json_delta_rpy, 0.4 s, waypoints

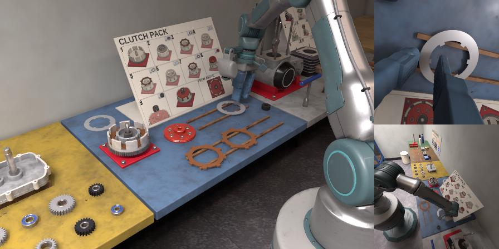R 553 -313 40, 1 16 -99, 10 98 16, 26. Base. Camera -58 589 584, 59 -62 -52, -72 -69 1

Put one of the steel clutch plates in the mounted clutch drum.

{"arm": {"position": {"x": -2.2, "y": 0.0, "z": -25.1}, "rotation": {"roll": -0.5, "pitch": -0.4, "yaw": 0.0}}}
